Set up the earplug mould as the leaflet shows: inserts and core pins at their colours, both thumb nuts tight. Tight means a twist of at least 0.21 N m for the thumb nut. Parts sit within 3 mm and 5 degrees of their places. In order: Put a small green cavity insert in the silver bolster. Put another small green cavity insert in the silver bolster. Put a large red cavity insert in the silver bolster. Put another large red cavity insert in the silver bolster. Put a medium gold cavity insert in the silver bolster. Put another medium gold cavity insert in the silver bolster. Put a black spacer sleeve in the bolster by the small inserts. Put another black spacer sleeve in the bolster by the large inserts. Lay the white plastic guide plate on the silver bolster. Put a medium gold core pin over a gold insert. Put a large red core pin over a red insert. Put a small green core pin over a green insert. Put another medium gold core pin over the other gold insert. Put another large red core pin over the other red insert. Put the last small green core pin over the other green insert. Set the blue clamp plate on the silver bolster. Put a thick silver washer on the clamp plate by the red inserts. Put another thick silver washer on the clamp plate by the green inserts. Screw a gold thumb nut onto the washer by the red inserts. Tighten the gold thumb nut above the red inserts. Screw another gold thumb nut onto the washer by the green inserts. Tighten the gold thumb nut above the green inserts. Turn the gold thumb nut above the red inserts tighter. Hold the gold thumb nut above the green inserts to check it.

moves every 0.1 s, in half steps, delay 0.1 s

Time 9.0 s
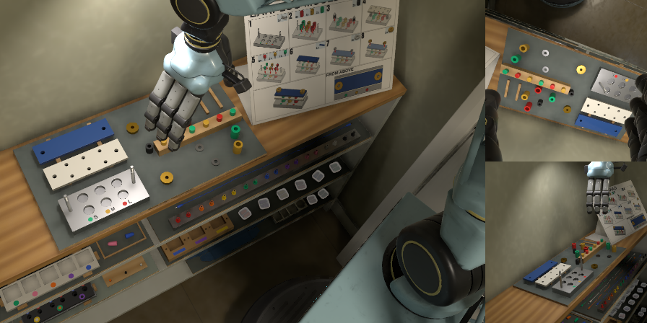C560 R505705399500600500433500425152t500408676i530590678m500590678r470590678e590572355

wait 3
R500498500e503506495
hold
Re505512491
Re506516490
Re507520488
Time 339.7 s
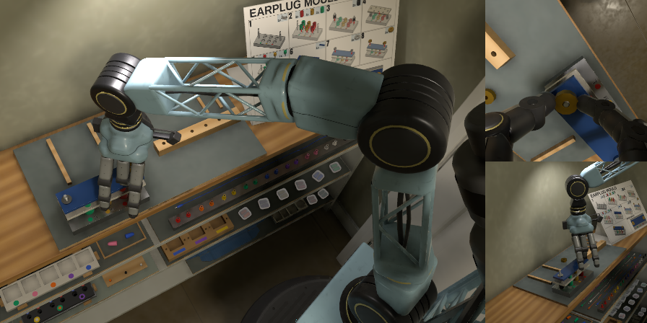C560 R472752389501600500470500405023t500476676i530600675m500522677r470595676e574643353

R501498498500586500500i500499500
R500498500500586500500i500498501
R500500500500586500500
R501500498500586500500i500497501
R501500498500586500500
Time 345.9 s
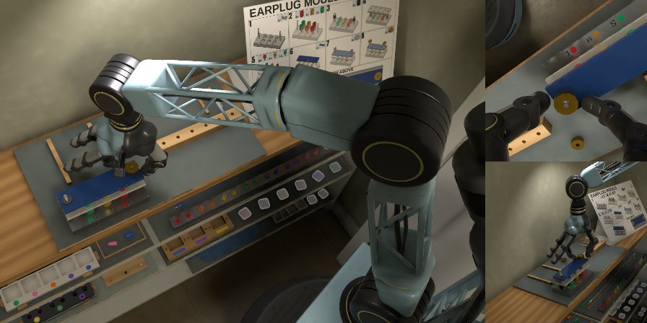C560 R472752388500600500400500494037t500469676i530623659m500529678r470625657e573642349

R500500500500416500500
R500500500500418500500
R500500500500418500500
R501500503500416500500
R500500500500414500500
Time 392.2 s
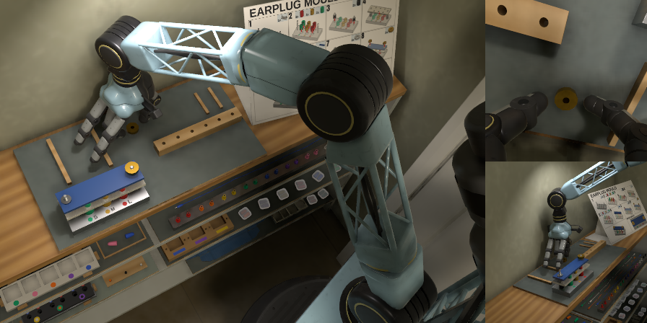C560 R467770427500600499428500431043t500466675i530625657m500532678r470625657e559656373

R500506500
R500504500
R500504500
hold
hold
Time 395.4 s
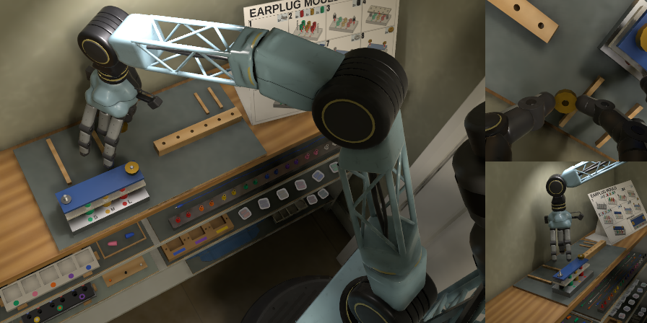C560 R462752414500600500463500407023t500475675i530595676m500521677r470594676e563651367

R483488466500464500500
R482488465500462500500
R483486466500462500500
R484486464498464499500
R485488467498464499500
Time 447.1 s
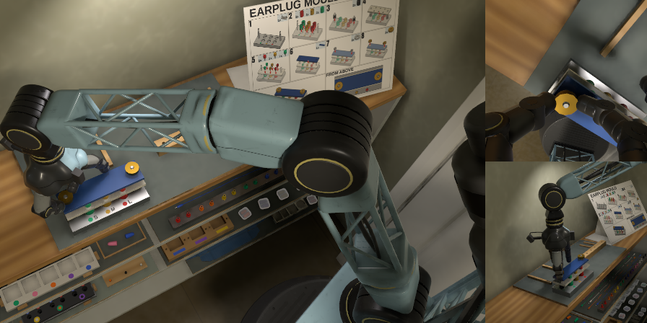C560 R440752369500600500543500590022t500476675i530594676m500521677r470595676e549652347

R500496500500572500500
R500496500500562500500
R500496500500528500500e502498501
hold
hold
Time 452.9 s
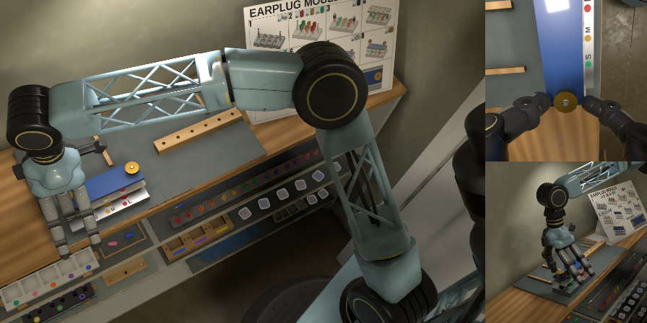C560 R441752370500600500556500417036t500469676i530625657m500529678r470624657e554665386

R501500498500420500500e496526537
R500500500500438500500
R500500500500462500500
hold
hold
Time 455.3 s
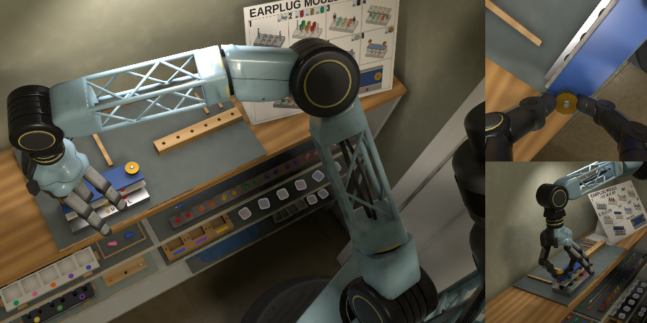C560 R440752370500600500590500457021t500477675i530610667m500522677r470611668e553669391

R501498498500572500500i500492505r500494504
R503498499500552500500i500492504r500493504
Ri500492504
R500498500500502500500i500493504r500497502
Rr500497501
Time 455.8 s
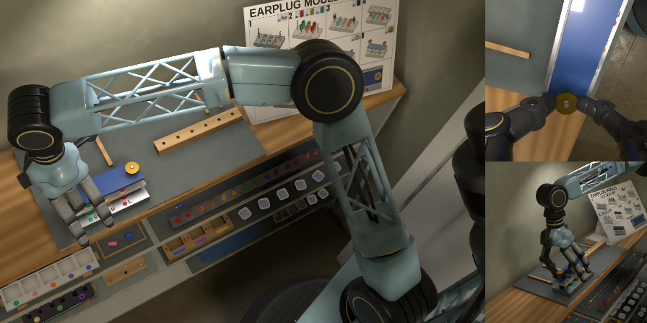C560 R441752370500600500570500429021t500477675i530599674m500521677r470601674e553666387

R501498498500504500500i500496503
R501498498500520500500
R500498500500534500500i500498501r500497501
R502498501500526500500r500496502
hold
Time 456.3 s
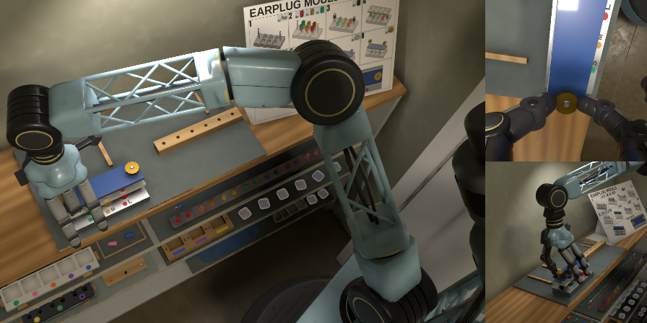C560 R441752370500600500558500418021t500477675i530595677m500521677r470597675e554665385

hold
R501498498500520500500
R501500498500536500500
R501498498500528500500
hold
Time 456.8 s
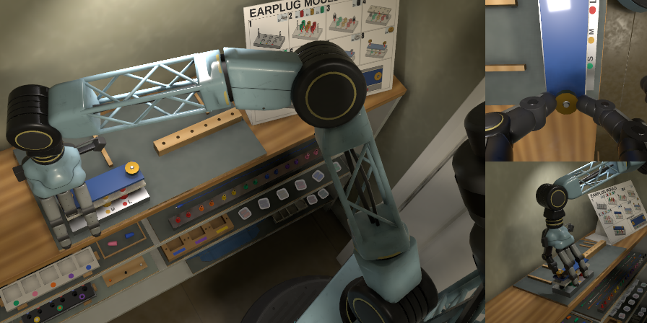C560 R441752370501600500543500410021t500477675i530595676m500521677r470595676e554663383

hold
R500498500500520500500
R500498500500538500500
R501498498502528501500e501494494
hold
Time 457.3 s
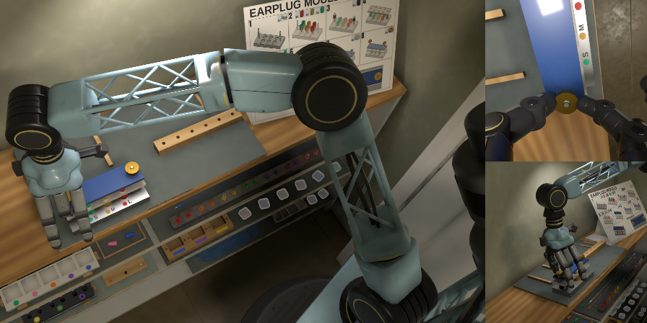C560 R441752370500600500526500403021t500477675i530595676m500521677r470595676e554662381

R502498501500502500500
hold
R500498500500504500500
R501498498500520500500
R501498498500534500500
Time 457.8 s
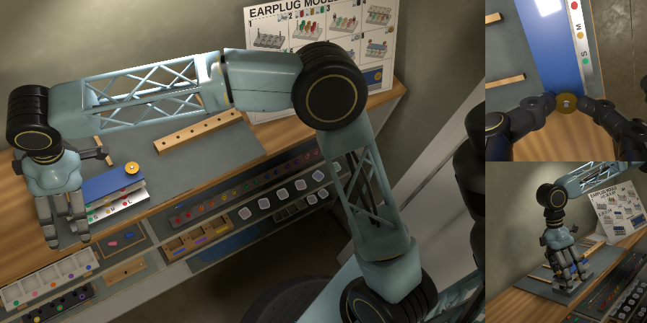C560 R441752370500600500520500402021t500477675i530595676m500521677r470595676e554662381

R501498498500528500500
hold
hold
R500498500500520500500
R500498500500536500500
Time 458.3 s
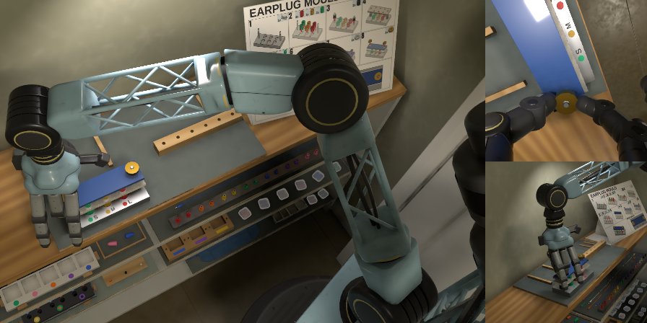C560 R441752370501600500503500400021t500477675i530595676m500521677r470595676e553661379

R501498498500528500500
hold
hold
R501498498502540501500
R501498498502572501500
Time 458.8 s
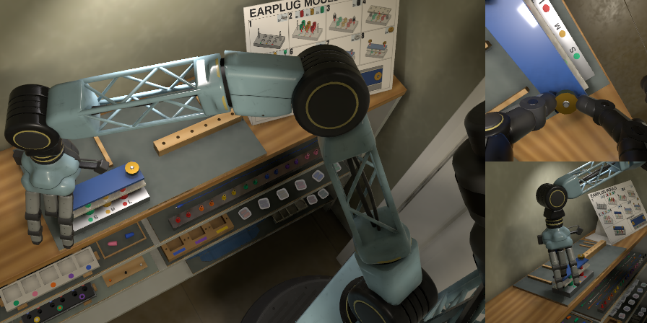C560 R441752370501600500480500402021t500477675i530595676m500521677r470595676e553660376

R501498498500554500500
hold
R500498500500506500500
hold
hold
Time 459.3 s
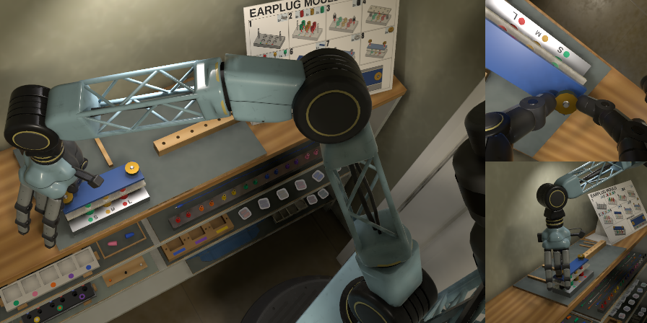C560 R441752369501600500457500410021t500477675i530595676m500521677r470595676e553658373

R500500500500540500500
R500500500500572500500
R501498498500556500500
hold
hold
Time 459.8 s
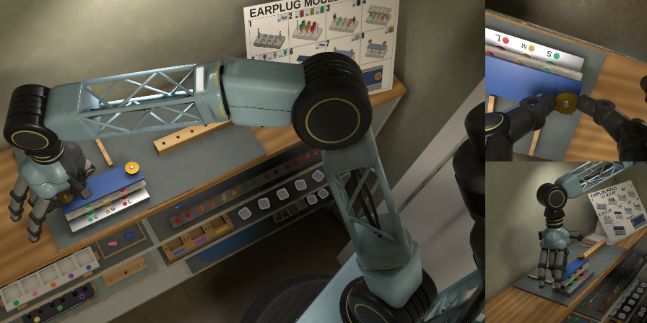C560 R441752369501600500429500429022t500476675i530595676m500522677r470595676e553657370

hold
R500500500500540500500
R500500500500572500500
R501498498502558501500
hold
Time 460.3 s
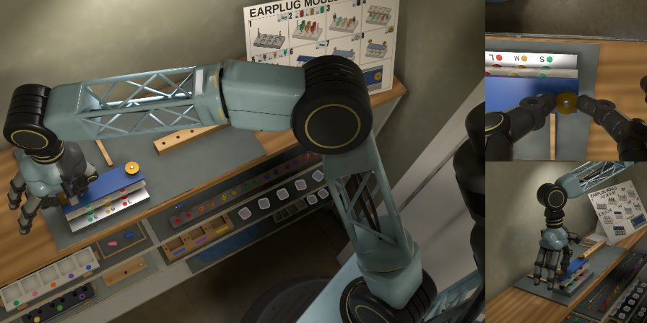C560 R441752369500600500410500456022t500476675i530595676m500522677r470595676e553655366

R500498500500506500500
hold
Rt500517493m500475490
Rt500507498m500490497
Rt500499500m500500501
Rm500501500
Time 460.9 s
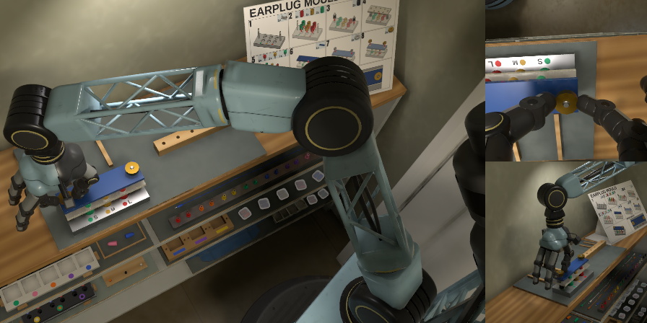C560 R441752369500600500410500457024t500475676i530595676m500522678r470595676e553655366

R500500500
Rt500500499m500500499
Rt500498499m500502499
Rt500494500i500509496m500506500r500508496
Rt500492500i500517491m500508500r500517491
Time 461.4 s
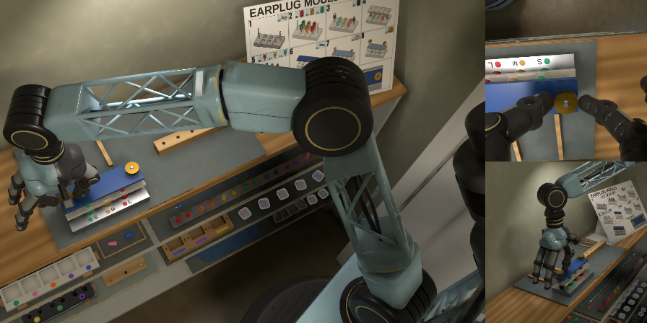C560 R441752369500600500409500458031t500472675i530596676m500526677r470596676e553655366

Rt500494500i500523486m500505500r500517490
Rt500497500i500519487m500502500r500516489
Rr500512491
Ri500507494r500512491
Ri500504496
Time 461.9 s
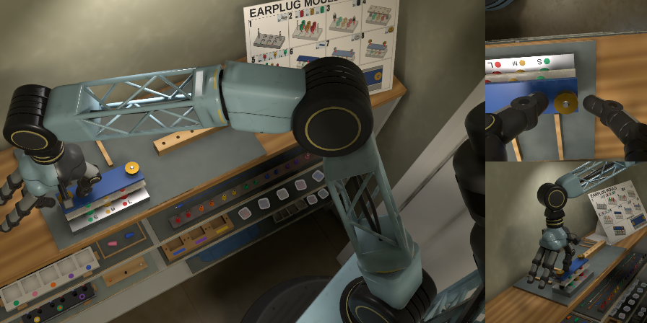C560 R441752369500600500409500458041t500467676i530621660m500531678r470620661e553655366

Ri500503497r500505496
Ri500504496
Ri500503497
hold
hold
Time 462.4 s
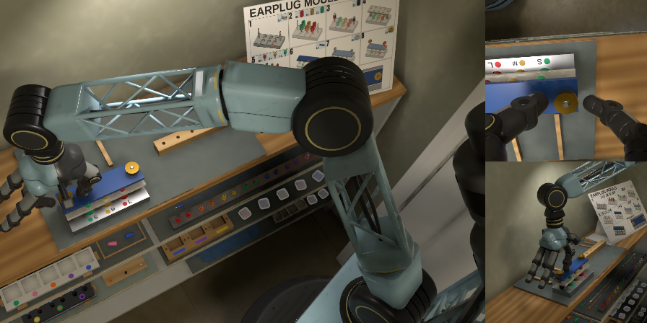C560 R441752369500600500409500458041t500467676i530620661m500531678r470624658e553655366

Ri500503497
Ri500503497
hold
Ri500503497
Ri500503497
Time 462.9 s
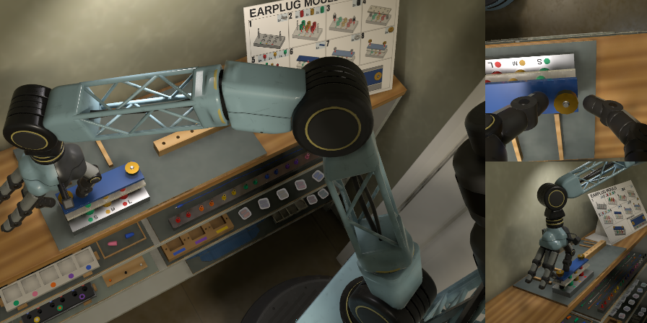C560 R441752369500600500409500458041t500467676i530617664m500531678r470624658e553655366

R500498500
R500490500i500505496
R501482498e505500503
R501474498
R509474505i500505496
R529482518i500505496
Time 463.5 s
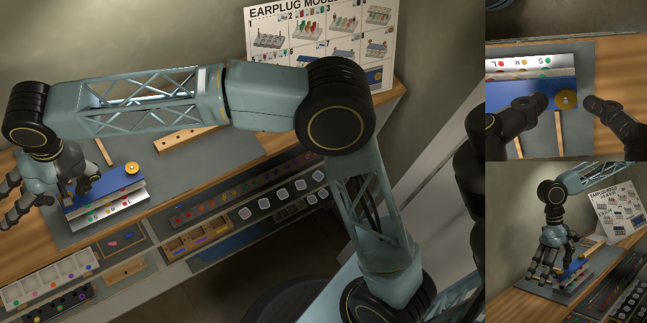C560 R441748369500600500409500458041t500467676i530621661m500531678r470624658e554655366

R551490531
R563496539
R566498538
R568498542
R569496545
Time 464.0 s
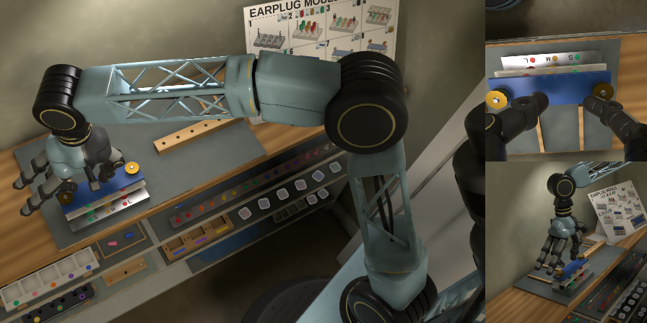C560 R455746378500600500409500458041t500467676i530625657m500531678r470624658e568648364

R568498542
R563502539
R548508529
R532512520
R517516510
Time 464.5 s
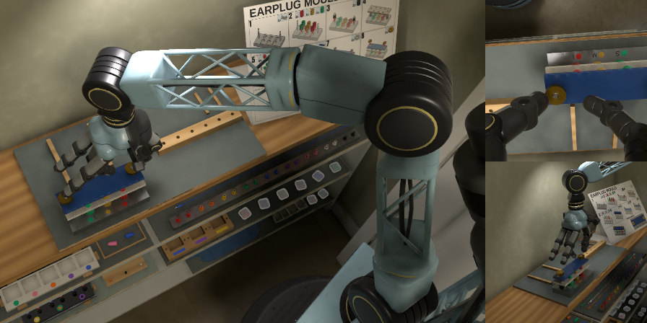C560 R471747387500600500409500458041t500467676i530625657m500531678r470624658e579643361

R507518504
R502518501
R500516500
R500512500
R500508500
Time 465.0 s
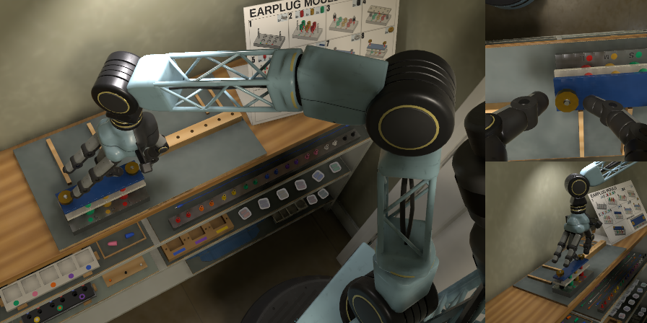C560 R473751388500600500409500458041t500467676i530625657m500531678r470624658e578644362

R500504500
hold
hold
hold
hold
hold
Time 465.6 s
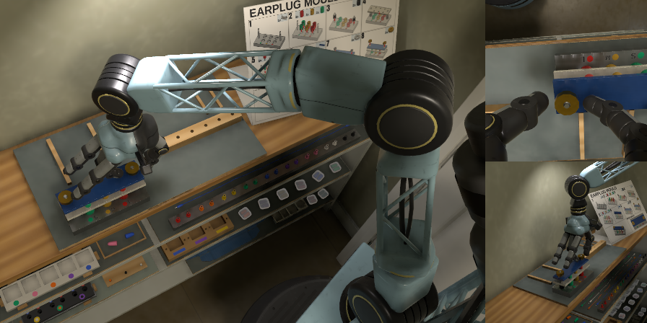C560 R473752388500600500409500458041t500467676i530625657m500531678r470624658e578644362

hold
hold
hold
hold
hold
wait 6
